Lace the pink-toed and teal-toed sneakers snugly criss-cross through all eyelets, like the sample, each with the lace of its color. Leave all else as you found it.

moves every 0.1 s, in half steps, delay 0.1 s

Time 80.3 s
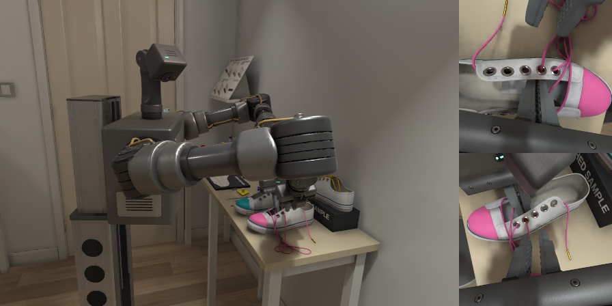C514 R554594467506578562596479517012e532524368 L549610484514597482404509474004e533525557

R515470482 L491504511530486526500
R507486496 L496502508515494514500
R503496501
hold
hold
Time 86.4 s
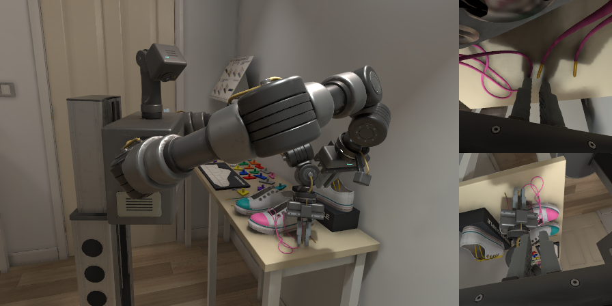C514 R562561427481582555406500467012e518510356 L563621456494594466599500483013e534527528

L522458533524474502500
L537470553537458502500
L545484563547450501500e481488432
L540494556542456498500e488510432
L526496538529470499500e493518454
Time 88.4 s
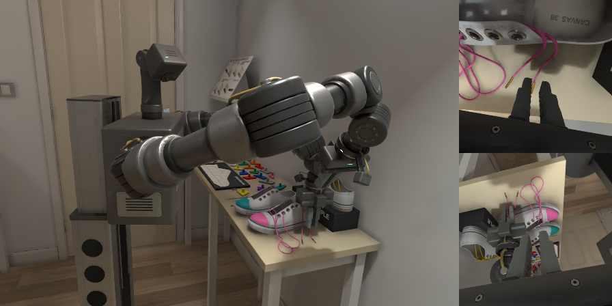C514 R562561427481582555406500467012e518510357 L573613470500600500598500522013e530523513

hold
hold
hold
hold
hold
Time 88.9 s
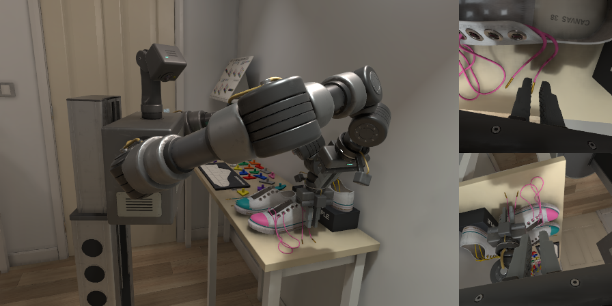C514 R562561427481582555406500467012e518510357 L573613470500600500598500522013e530523513

hold
hold
hold
hold
hold
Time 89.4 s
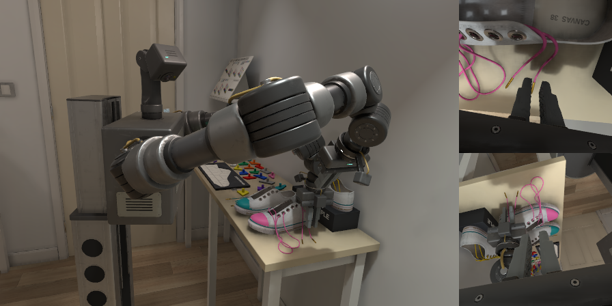C514 R562561427481582555406500467012e518510357 L573613470500600500598500522013e530523513

hold
hold
hold
hold
hold
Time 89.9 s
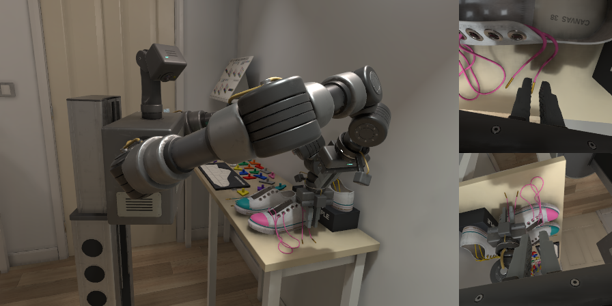C514 R562561427481582555406500467012e518510357 L573614470500600500598500522013e530523513

hold
hold
hold
hold
hold
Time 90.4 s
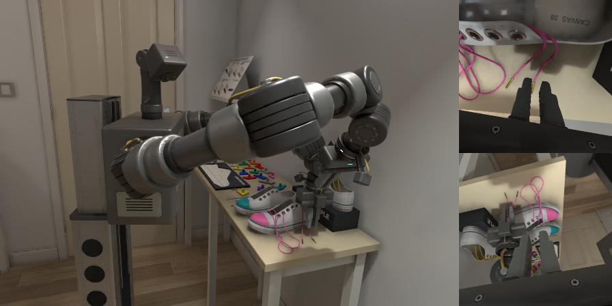C514 R562561427481582555406500467012e518510357 L573614470500600500598500522013e530523513

hold
hold
hold
hold
hold
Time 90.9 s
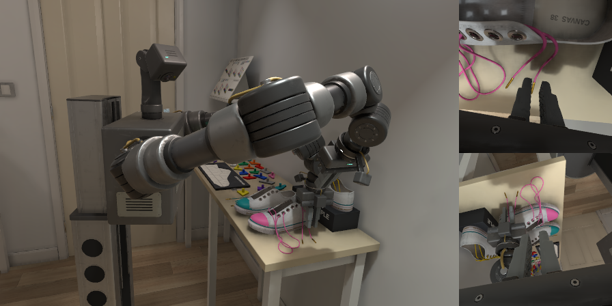C514 R562561427481582555406500467012e518510357 L573614470500600500598500522013e530523513

hold
hold
hold
hold
hold
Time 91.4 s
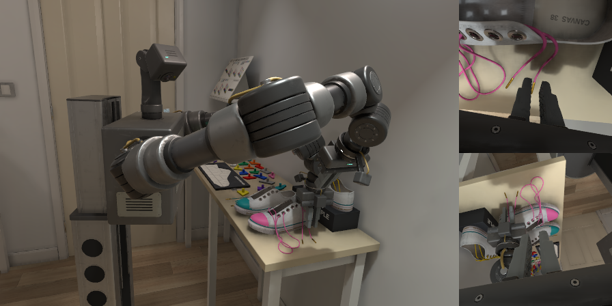C514 R562561427481582555406500467012e518510357 L573614470500600500598500522013e530523513

hold
hold
hold
hold
hold
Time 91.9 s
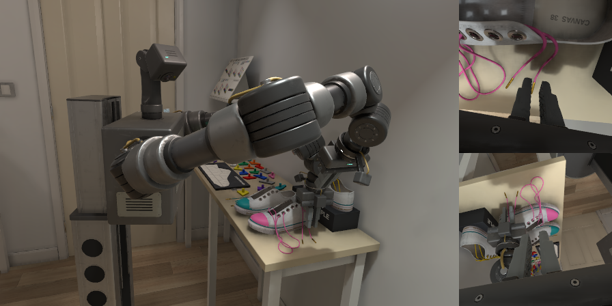C514 R562561427481582555406500467012e518510357 L573614470500600500598500522013e530523513

hold
hold
hold
hold
hold
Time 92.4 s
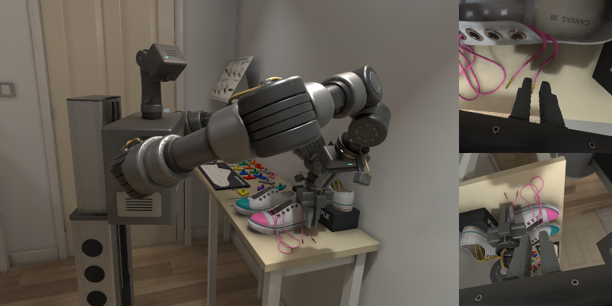C514 R562561427481582555406500467012e518510357 L573614470500600500598500522013e530523513

hold
hold
hold
hold
hold
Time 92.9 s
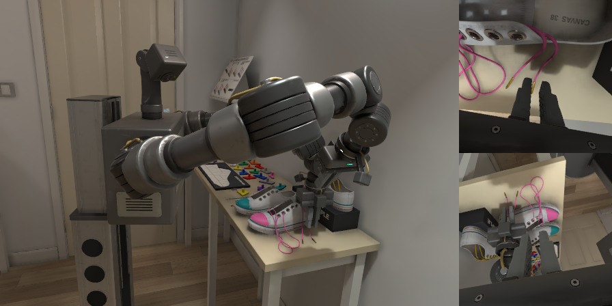C514 R562561427481582555406500467012e518510357 L573614470500600500598500522013e530523513

hold
hold
hold
hold
hold
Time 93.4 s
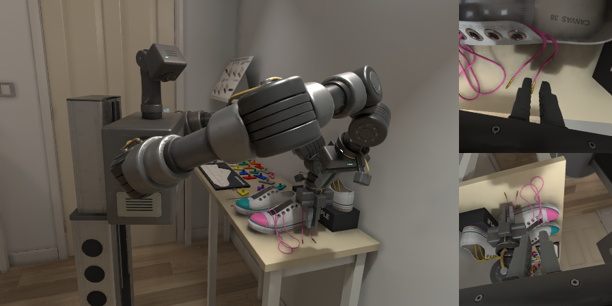C514 R562561427481582555406500467012e518510357 L573614470500600500598500522013e530523513

hold
hold
hold
hold
hold
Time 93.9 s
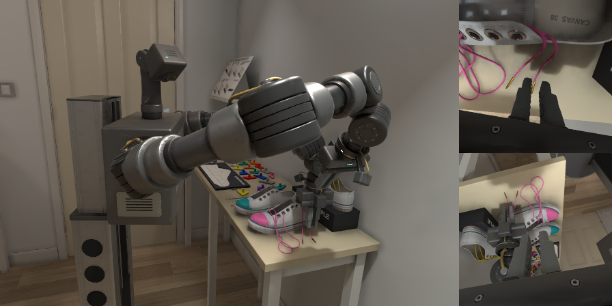C514 R562561427481582555406500467012e518510357 L573614470500600500598500522013e530523513

L504526492
L506550487502500499500e507552478
L504556488
L502542493
L501522497
